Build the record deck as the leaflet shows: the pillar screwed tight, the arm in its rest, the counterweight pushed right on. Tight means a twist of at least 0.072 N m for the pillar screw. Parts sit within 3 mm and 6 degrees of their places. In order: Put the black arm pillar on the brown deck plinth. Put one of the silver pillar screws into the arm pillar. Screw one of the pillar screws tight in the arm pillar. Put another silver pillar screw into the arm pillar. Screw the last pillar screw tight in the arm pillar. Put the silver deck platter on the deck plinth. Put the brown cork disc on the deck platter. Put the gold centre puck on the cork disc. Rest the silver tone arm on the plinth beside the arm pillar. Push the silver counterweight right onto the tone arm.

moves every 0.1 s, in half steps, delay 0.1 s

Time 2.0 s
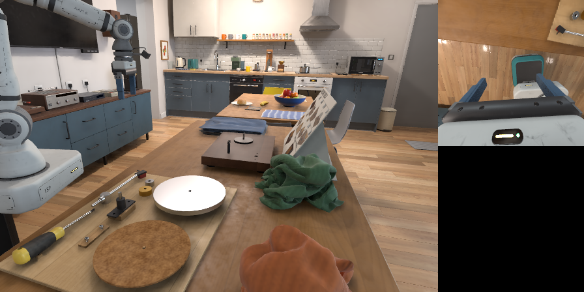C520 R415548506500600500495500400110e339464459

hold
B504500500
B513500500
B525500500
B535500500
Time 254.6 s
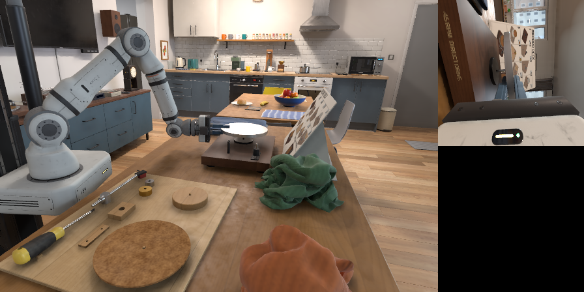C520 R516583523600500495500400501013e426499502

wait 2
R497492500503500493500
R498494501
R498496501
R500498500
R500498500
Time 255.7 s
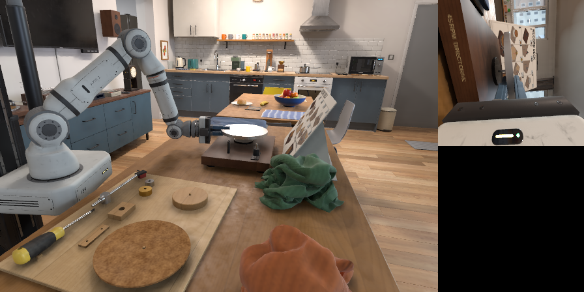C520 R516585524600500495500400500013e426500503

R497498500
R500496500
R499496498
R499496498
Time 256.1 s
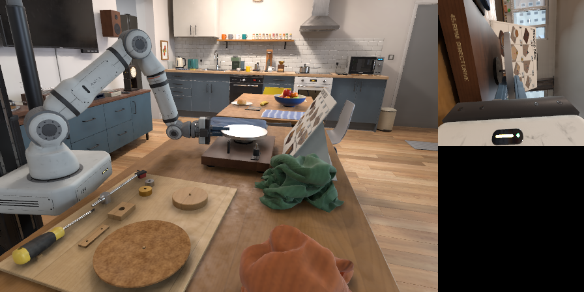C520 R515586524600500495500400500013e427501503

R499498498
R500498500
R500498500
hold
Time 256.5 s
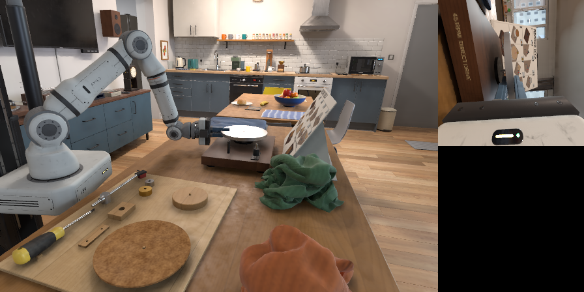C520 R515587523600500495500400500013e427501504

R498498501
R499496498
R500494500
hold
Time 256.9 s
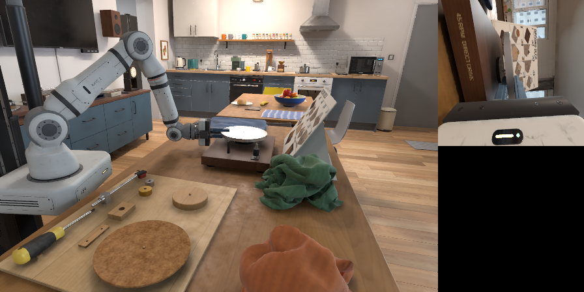C520 R515588524600500495500400500013e427502504

hold
hold
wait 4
R499494498
R499496498
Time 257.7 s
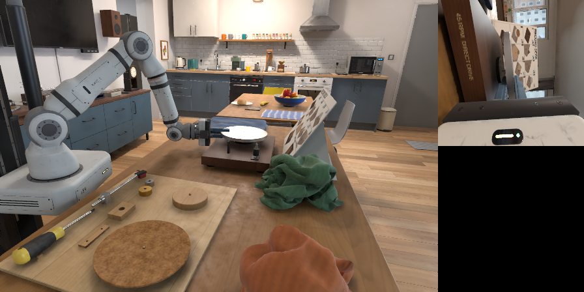C520 R515587523600500494500400500013e427502504

R499498498
hold
R498496501
R498496501
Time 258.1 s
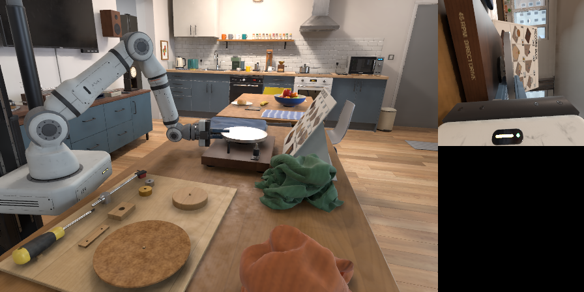C520 R515588523600500495500400500013e428502504

R500498500
hold
R499496498500498493500
R500498500
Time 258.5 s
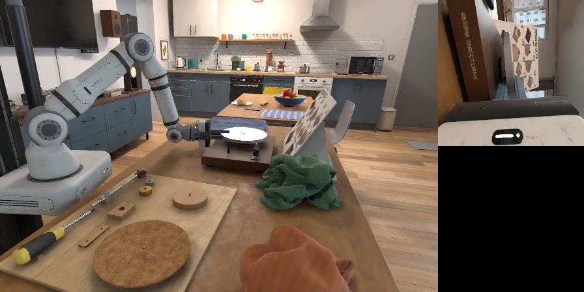C520 R515589523600500495500400500013e428503504

R500498500
hold
R500496500
R500498500
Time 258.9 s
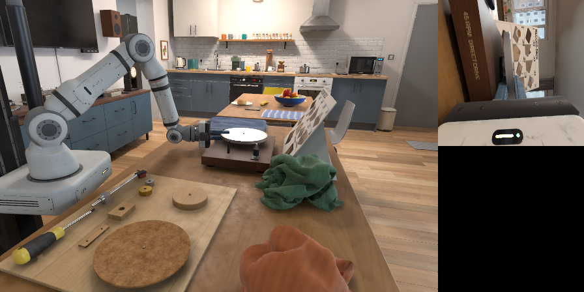C520 R515590523600500495500400500013e429504505

R500498500
R498496501
R498496501
hold
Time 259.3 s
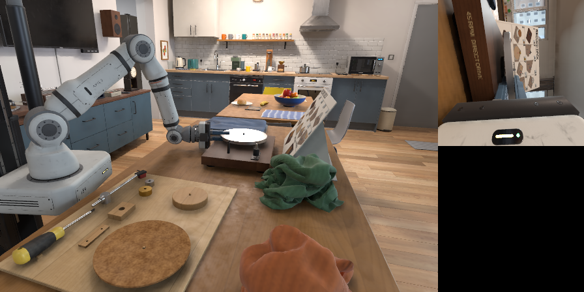C520 R515591523600500495500400500013e429504505

hold
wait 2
R500490500500500493508
hold
R500490500
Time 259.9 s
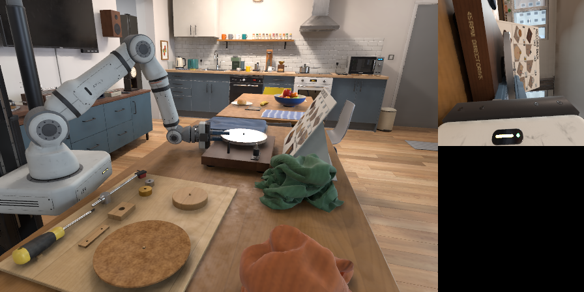C520 R515590524600499495499400500015e429504505

R500492500501500494509
hold
R500494500500500503500
R500490500
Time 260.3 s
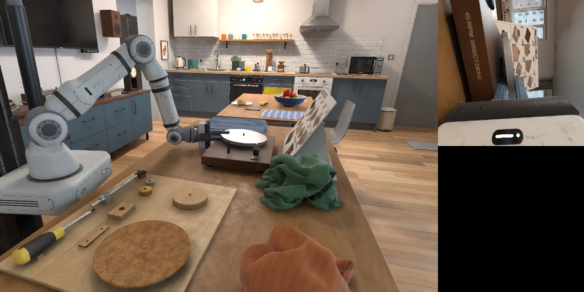C520 R515590524600499495499400500016e429504505

R499494498500500500514
R499494498
R499500498499500498491
hold
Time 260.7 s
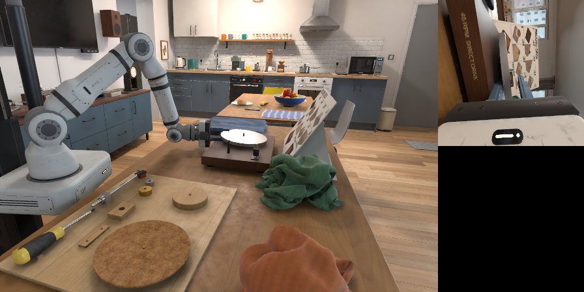C520 R515589523600501495501400500027e428503504

hold
hold
R498492501500500497503
R498490501
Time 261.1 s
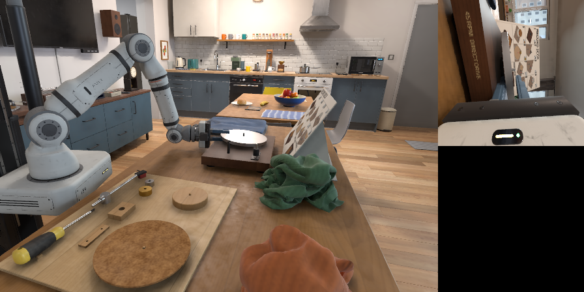C520 R515590523600501495501400500020e428503504

hold
hold
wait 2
R497494500500500500500
R496494501501498504500
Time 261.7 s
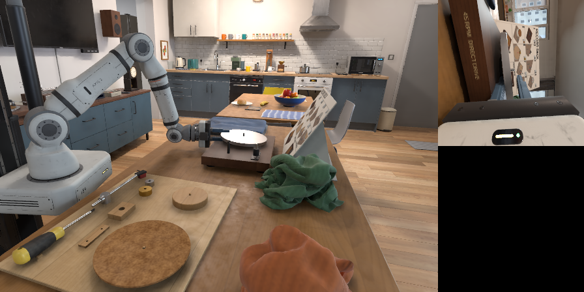C520 R515590523600501495501400500025e428503504

R493496500502498506500
R490496500500500507500
R488498501500500507500
R486498501501500509500
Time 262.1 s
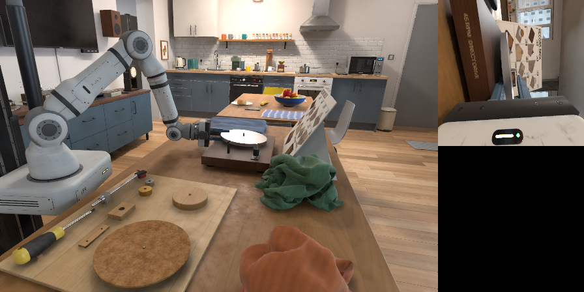C520 R515590523600506495506400499024e427501503

R486500501501500509500
R486500501500500510500
R486500501500500510500
R484498499500500507500
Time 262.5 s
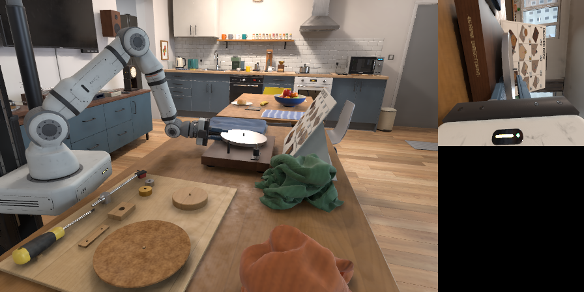C520 R513590524599512495512401499024e425498503

R486498501501500504500
R486498501
R486498501
R487500499
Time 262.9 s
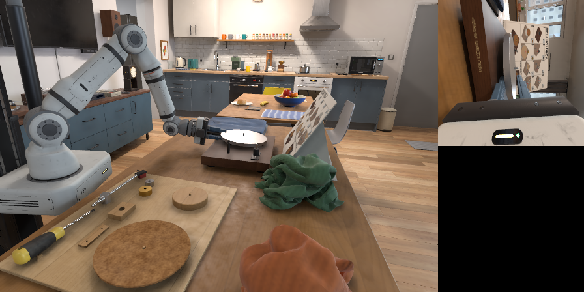C520 R511590524599515495515401499024e423496502

R487500499
R486500501
R487500499
R490498500
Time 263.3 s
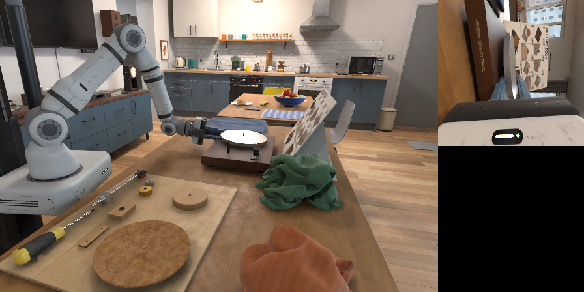C520 R509590524599515495515401499024e422496503

R490498500
R487498499
R486498501
R488498501
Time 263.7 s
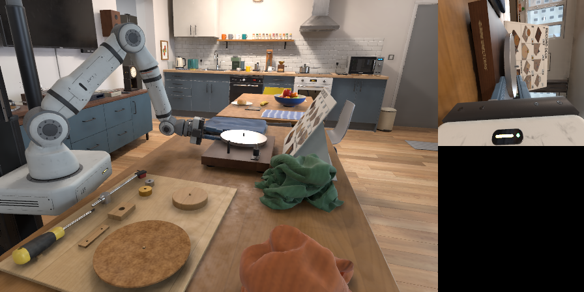C520 R507590524599515495515401499024e421495503

R488496501
R488500501
R486500501
R483500500
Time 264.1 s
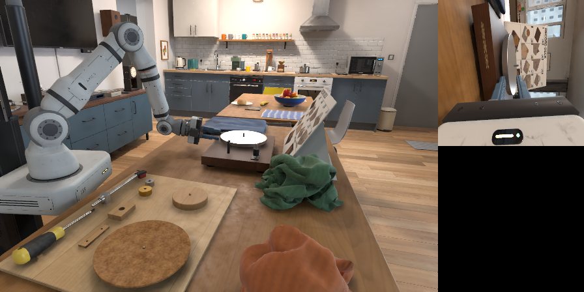C520 R504590524599515495515401499023e419495504

hold
hold
R500500500
hold
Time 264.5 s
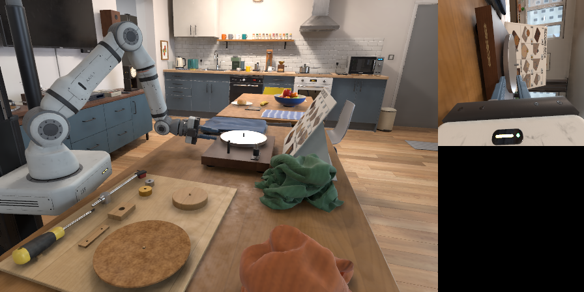C520 R502590524599515495515401499023e419494504

hold
hold
hold
R500502500
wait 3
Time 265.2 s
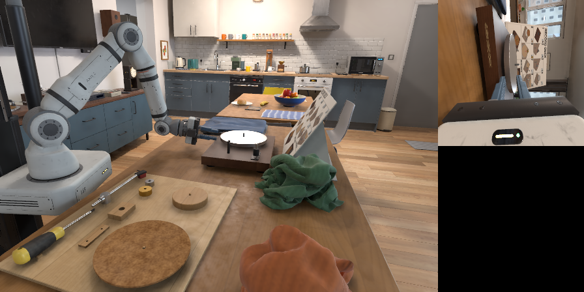C520 R502590524599515495515401499023e419495504

R494484499500502500504
R488464497500504503506
R479448491500512503500
R472442481500520503510
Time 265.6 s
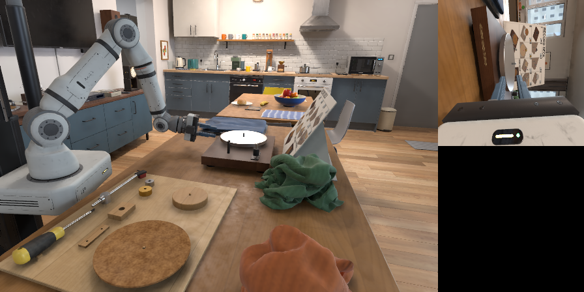C520 R500584523598516491516401498029e414490502

R469452461500528503500
R470464435501534502504
R472476414501534502500
R476482402501534502504
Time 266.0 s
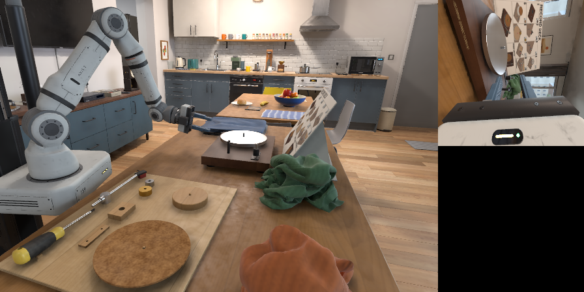C520 R494577514595518473517402495038e408484499

R476484392501532502500
R478488390501530502504
R477492393500528503500
R477494393498528501503
